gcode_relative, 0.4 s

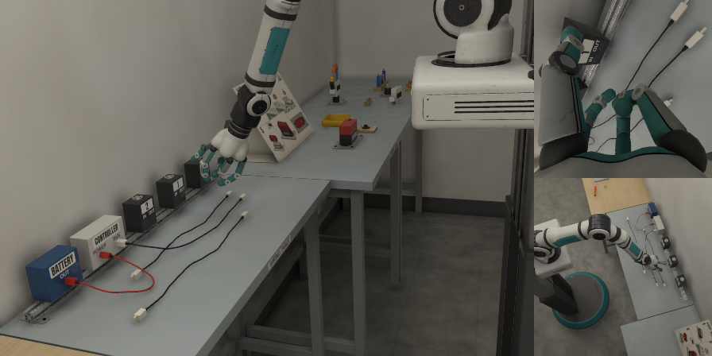R 692 -196 109, 52 -3 -85, -75 46 -47, 72, tips 0 -91 147, -12 3 126, 11 16 147, 13 -17 93, -19 -6 147. Base. Camera 145 1174 610, 26 -91 -33, -96 -25 -7

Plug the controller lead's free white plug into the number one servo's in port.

G91 G1 X-8.4 Y-21.1 Z-10.3 A-9.6 B8.1 C-10.6 S72.1
